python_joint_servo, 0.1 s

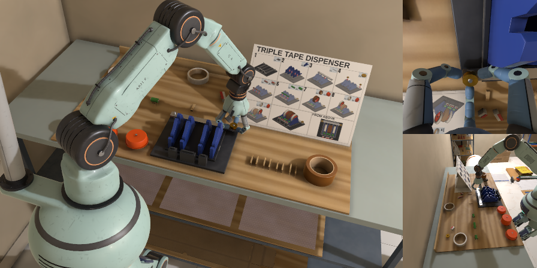R joints 30 43 92 6 39 -93, 458 -276 41, 0 0 -100, 52 85 0, 32, tips 0 -24 132, 21 12 132, -21 12 132. Torso joints 280. Base. Camera -612 -478 1035, 69 21 -69, 32 -95 3
arm.servo_j([0.519, 0.754, 1.600, 0.105, 0.673, -1.621])
arm.gripper.move(0.032)
arm.move_thumb(0.000, -0.024, 0.132)
arm.move_index(0.021, 0.012, 0.132)
arm.move_middle(-0.021, 0.012, 0.132)
torso.move(0.280)
base.move(0.000, 0.000, 0.000)

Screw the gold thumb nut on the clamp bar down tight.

arm.servo_j([0.520, 0.753, 1.601, 0.105, 0.672, -1.627])
arm.move_index(0.022, 0.012, 0.133)
